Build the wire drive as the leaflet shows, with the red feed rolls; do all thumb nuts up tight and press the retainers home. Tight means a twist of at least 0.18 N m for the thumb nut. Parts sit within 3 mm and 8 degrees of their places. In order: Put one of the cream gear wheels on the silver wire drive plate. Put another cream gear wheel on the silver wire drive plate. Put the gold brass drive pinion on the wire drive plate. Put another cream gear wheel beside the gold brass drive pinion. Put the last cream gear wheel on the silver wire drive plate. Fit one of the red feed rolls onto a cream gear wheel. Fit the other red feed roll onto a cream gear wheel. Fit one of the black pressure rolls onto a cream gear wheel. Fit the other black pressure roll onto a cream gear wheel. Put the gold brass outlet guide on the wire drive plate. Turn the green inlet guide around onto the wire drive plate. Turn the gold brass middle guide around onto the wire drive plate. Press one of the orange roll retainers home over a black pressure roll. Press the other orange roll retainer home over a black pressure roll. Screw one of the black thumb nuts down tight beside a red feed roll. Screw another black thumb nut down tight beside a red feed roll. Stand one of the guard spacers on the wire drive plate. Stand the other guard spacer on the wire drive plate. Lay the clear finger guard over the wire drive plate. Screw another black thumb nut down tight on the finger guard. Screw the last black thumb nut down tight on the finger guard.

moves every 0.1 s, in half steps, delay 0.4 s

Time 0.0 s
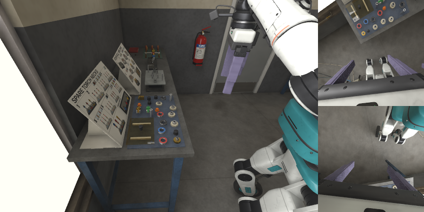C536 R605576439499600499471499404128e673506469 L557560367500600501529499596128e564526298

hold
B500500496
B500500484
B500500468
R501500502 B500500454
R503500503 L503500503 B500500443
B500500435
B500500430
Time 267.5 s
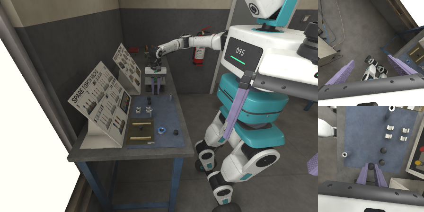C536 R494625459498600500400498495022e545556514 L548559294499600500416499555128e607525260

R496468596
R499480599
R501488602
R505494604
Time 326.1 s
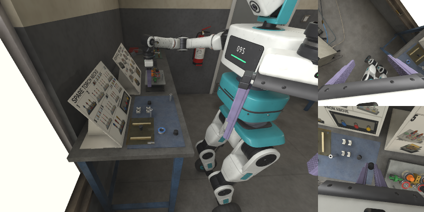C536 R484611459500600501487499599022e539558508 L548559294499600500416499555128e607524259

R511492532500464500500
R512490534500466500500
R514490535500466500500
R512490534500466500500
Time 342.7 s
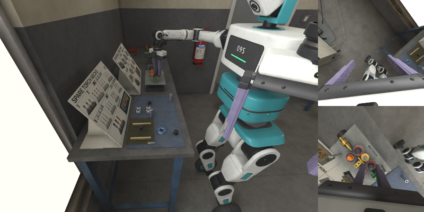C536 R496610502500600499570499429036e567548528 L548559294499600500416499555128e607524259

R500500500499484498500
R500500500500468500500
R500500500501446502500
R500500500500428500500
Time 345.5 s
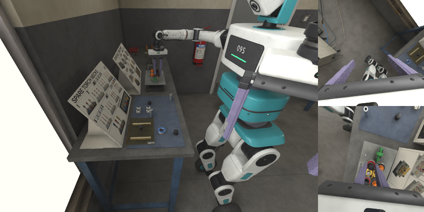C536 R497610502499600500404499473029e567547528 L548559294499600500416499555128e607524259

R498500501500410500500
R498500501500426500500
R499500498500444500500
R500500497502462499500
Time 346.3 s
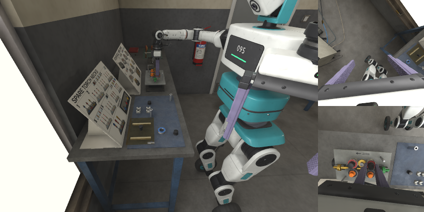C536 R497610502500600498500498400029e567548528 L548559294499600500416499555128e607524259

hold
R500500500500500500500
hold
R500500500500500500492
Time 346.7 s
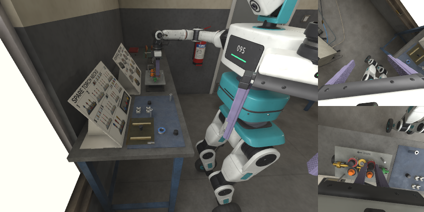C536 R497610502500600499505499400029e567548528 L548559294499600500416499555128e607524259

hold
hold
hold
R500500500500516500500
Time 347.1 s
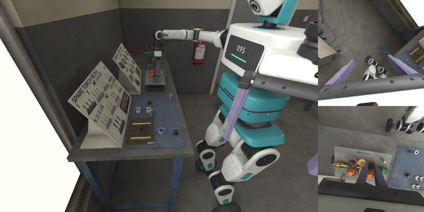C536 R497610502500600498505498400022e567548528 L548559294499600500416499555128e607524259

R500502500500534500500
R500502500500554500500
R500502500500572500500
R501502502500588500500
R501502502500598500500e501494502
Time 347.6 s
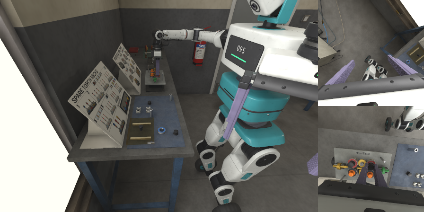C536 R497610502500600498497498400022e567548528 L548559294499600500416499555128e607524259

R501502502500604500500e500494500
R500502500500604500500e500498500
R500502500500604500500
R500502500500606500500
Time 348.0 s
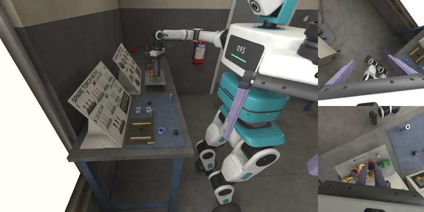C536 R497610502499600499443498418022e567548528 L548559294499600500416499555128e607524259

R500502500500606500500
R500502500500604500500
R499502498500604500500
R497502500500604500500
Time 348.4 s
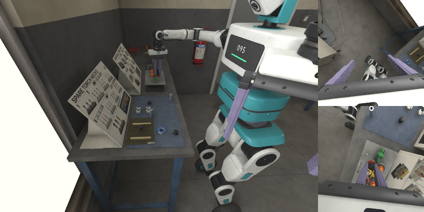C536 R497611502498600500402498482022e567547528 L548559294499600500416499555128e607524259

R497502500500604500500
R497502500500606500500
R498502501500606500500
R498502501500604500500
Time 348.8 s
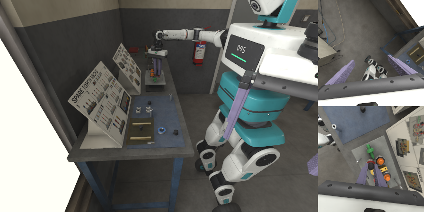C536 R497611502499600501418498557022e567547528 L548559294499600500416499555128e607524259

R498502501500604500500
R498502501500606500500
R498502501500606500500e501494502
R498502501500604500500
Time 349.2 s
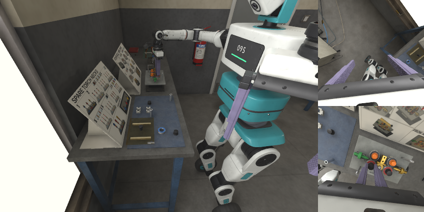C536 R497611502500600502483499599022e567548528 L548559294499600500416499555128e607524259

R498500501500604500500
R498500501501604502500
R500500500501606502500
R500500500500606500500
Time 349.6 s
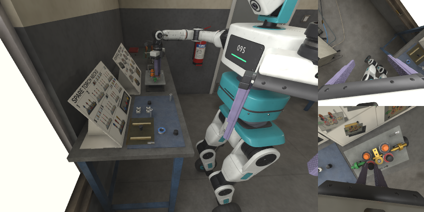C536 R497611502501600501558498581022e567548528 L548559294499600500416499555128e607524259

R500500500500604500500
R500500500500602500500
R500500500500590500500
R500500500500574500500
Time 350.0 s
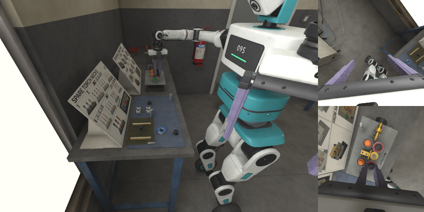C536 R496611502501600500599499516022e567548528 L548559294499600500416499555128e607524259

R500500500500554500500
R500500500500538500500
R500500500500520500500
hold
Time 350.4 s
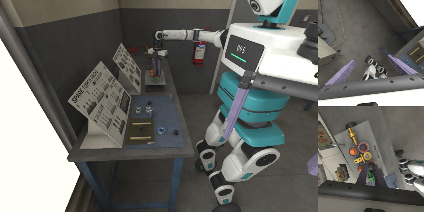C536 R496611502501600499585499448022e567548528 L548559294499600500416499555128e607524259

hold
hold
R500500500500500500514
R500500500500500500507
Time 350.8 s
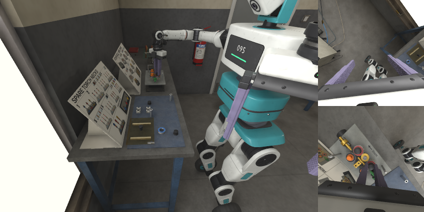C536 R496611502501600499571499429022e567548528 L548559294499600500416499555128e607524259

hold
hold
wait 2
R500500500500498500500
R500500500500484500500
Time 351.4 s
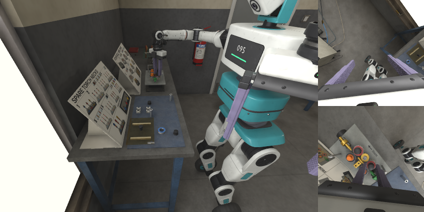C536 R496611502501600499571498429036e567548528 L548559294499600500416499555128e607524259

R500500500500468500500
R500500500500448500500
R500500500500428500500
R500500500500412500500
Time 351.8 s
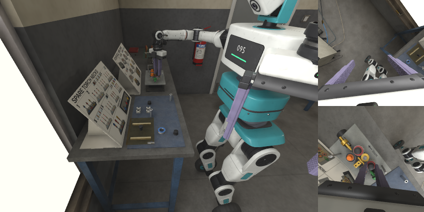C536 R496611502501600499572498431029e567548528 L548559294499600500416499555128e607524259

R501500502500402500500
R501500502500396500500
R500500500500394500500
R499500498500396500500
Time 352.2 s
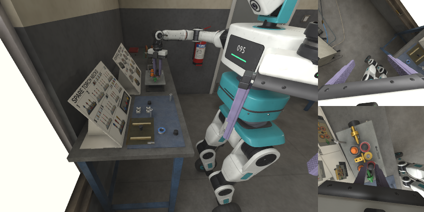C536 R496611502501600499595498469029e567548528 L548559294499600500416499555128e607524259

R500500500498396501500e501492502
R500500500498396501500e503490503
R500500500500396500500
R500500500500396500500
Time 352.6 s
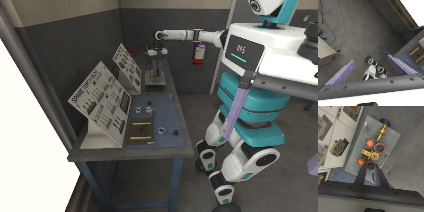C536 R496611502502600501589498545029e567548528 L548559294499600500416499555128e607524259

R500500500500394500500
R501500502500394500500
R500500500500396500500
R500500500500396500500
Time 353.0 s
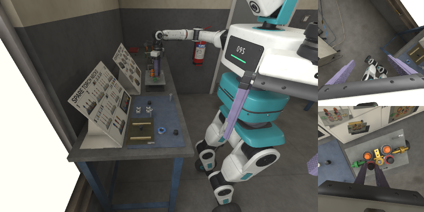C536 R497611502501600501532499595029e567547528 L548559294499600500416499555128e607525259

R500500500500396500500
R500500500500396500500
R498500501500396500500
R500500503500396500500
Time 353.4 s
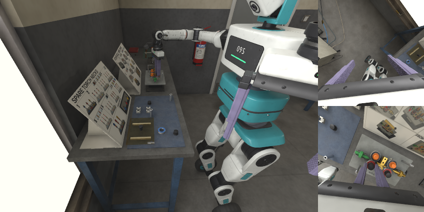C536 R497611502500600501455499589029e567547528 L548559294499600500416499555128e607524259

R501500502500396500500
R500500500500394500500
R500500500500394500500
R500502500500396500500
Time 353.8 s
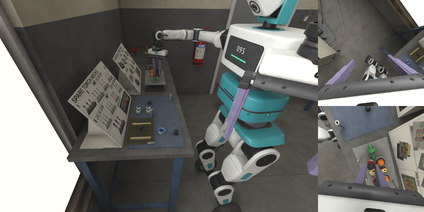C536 R497611502499600501405499531029e567548528 L548559294499600500416499555128e607524259

R500502500500396500500
R500500500500396500500
R500500500500398500500e497494500
R500500500502410499500e497494500
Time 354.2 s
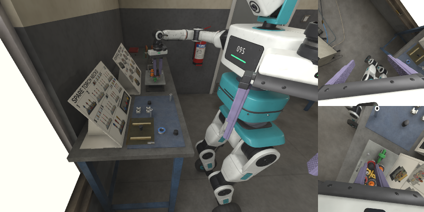C536 R497611502498600500411498454029e567548528 L548559294499600500416499555128e607525259

R500500500500426500500
R502500499500446500500
R500498500500462500500
R499500498500480500500
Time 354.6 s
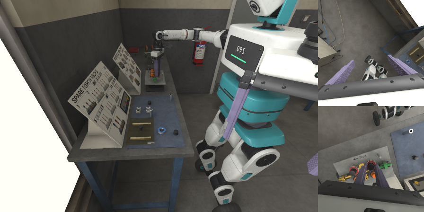C536 R497611502499600499468499405029e568547528 L548559294499600500416499555128e607524259

R499500498
hold
R500500500500500500492
hold
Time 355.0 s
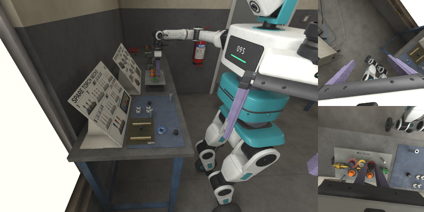C536 R497611502500600499504499400029e567547528 L548559294499600500416499555128e607524259

hold
hold
R500500500500500500492
hold
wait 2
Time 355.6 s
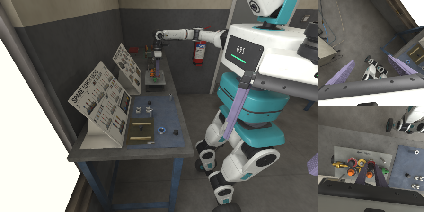C536 R497611502500600499505499400023e567547528 L548559294499600500416499555128e607524259

R501500502500516500500
R501502502500534500500
R500502500500554500500
R500502500500572500500
R500502500500588500500
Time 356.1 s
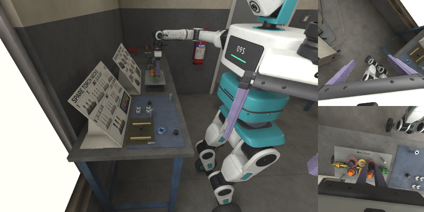C536 R497611502500600498505498400022e567547528 L548559294499600500416499555128e607524259

R500502500500598500500
R500502500500604500500
R500502500500606500500
R500502500500604500500
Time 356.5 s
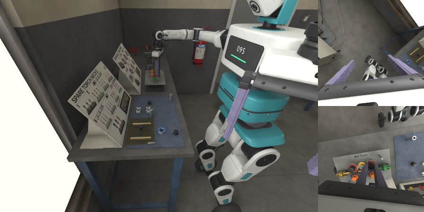C536 R497611502499600499467499406022e567547528 L548559294499600500416499555128e607524259

R500502500500604500500
R500502500500604500500
R500502500500604500500
R500502500500606500500
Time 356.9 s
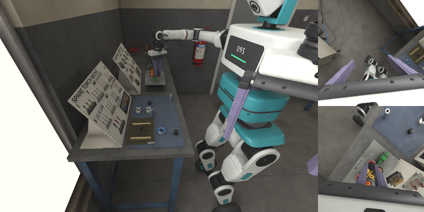C536 R497611502499600500411499455022e567548528 L548559294499600500416499555128e607524259

R500502500500606500500
R500502500500604500500
R500502500500604500500e501492502
R500502500500604500500
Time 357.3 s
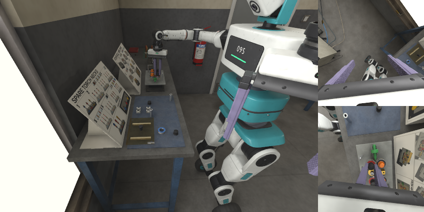C536 R497611502499600501405499531022e567548528 L548559294499600500416499555128e607524259

R500502500500606500500
R500502500500606500500
R500502500500604500500
R498500501500604500500
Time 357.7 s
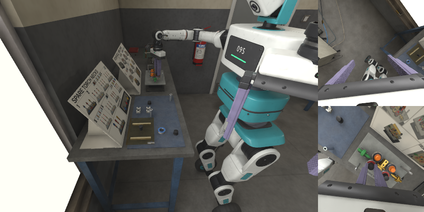C536 R497611502500600501455499589022e567547528 L548559294499600500416499555128e607524259

R498500501500604500500
R498500501500604500500
R498500501500606500500
R498500501501606502500
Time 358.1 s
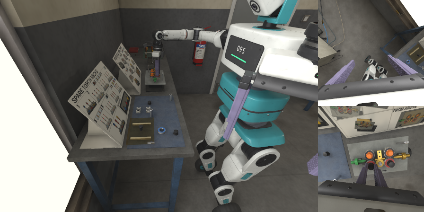C536 R497611502501600501532499595022e567547528 L548559294499600500416499555128e607524259

R500500503501604502500
R500500503500604500500
R498500501500602500500
R498500501500590500500
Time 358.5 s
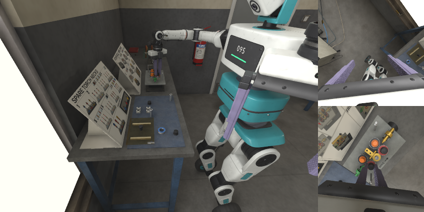C536 R496611502502600500590499544022e567548528 L548559294499600500416499555128e607524259

R501500502500576500500
R501500502500556500500
R501500502500538500500
R501500502500520500500
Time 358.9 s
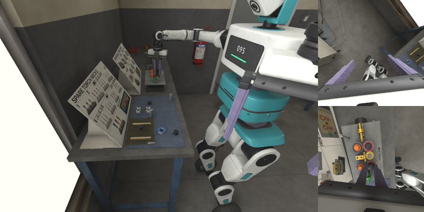C536 R496611502501600499595499469022e567548528 L548559294499600500416499555128e607524259

hold
hold
hold
R501500502502500499514
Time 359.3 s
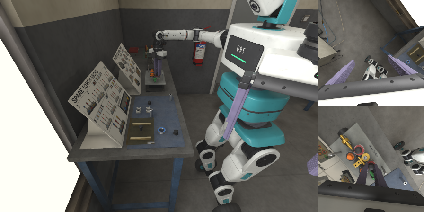C536 R496611502500600499572499431022e567548528 L548559294499600500416499555128e607524259

R501500502502500499507
hold
hold
hold
hold
